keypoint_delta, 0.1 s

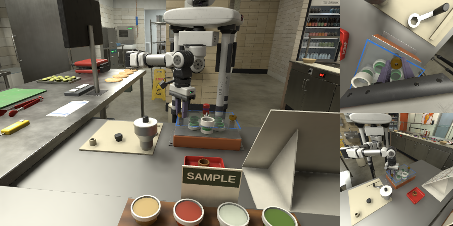R 51 314 817, 0 100 0, -60 0 80, 28. Base. Camera 418, 0 36 93, 100 -1 0

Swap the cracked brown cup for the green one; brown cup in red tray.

R501500501476500500525500499 B500500500
